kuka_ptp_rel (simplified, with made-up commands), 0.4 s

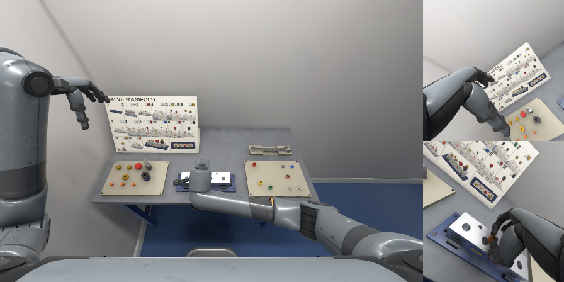R joints 26 19 -75 95 -7 -77 84, 455 53 72, -1 -1 -100, 100 0 -1, 4, tips 17 31 107, 25 58 109, 6 45 64, -13 42 57. L joints 16 43 15 132 46 -109 22, 491 356 436, 0 0 -100, -100 0 0, 96, tips 17 13 122, 29 -106 123, 6 -107 125, -18 -107 121. Torso joints 867. Base. Head 0 52. Camera 126 1 752, 62 0 -78, 0 -100 0

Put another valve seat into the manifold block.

R: PTP_REL {A1 0.12, A2 -1.72, A3 -0.68, A4 -2.75, A5 -0.58, A6 0.92, A7 0.76}
R: GRIP(0.0)
L: PTP_REL {A1 -0.16, A2 -0.04, A3 0.24, A4 -0.13, A5 0.07, A6 0.13, A7 -0.24}
